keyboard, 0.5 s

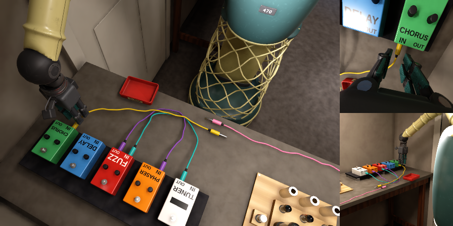R -297 625 316, -1 100 -3, -91 1 43, 30. Camera 1575, 1 89 45, 100 -1 0

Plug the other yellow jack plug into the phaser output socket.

> d72 r14 w13 i1 q11 x3
